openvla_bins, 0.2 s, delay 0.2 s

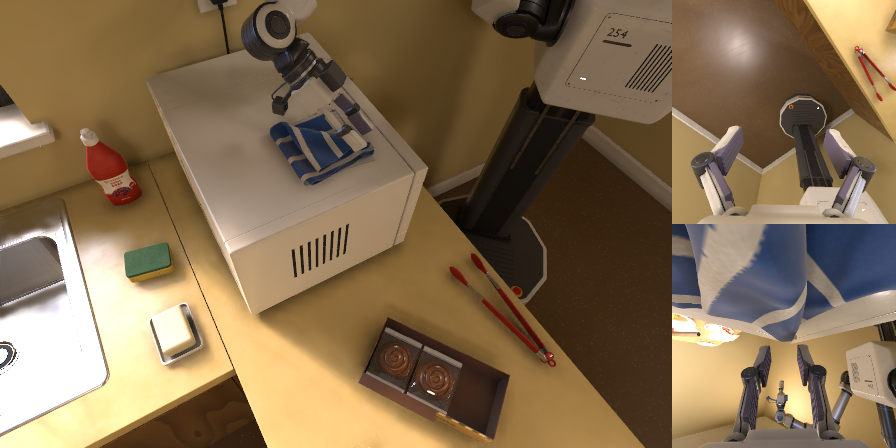R 41 -158 720, 66 60 45, 29 -76 59, 34. L 750 29 546, -4 55 84, -96 -24 12, 96. Camera 844, 4 -55 -84

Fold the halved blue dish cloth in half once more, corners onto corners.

115 134 122 136 117 138 90 128 128 128 128 128 128 255
